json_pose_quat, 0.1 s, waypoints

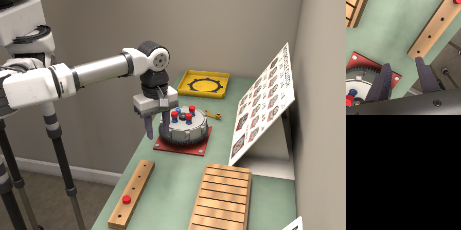R 645 -78 151, 0 0 -100, -71 -70 0, 39. Base. Camera 895 -813 685, -23 82 -53, 97 25 -3
{"arm": {"position": [0.645, -0.078, 0.151], "rotation": [0.000, 0.923, -0.384, 0.002], "gripper": 0.039}, "base": [0.000, 0.000, 0.000]}

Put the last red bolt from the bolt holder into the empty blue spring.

{"arm": {"position": [0.627, -0.125, 0.146], "rotation": [0.000, 0.963, -0.269, 0.001], "gripper": 0.036}, "base": [0.000, 0.000, 0.001]}
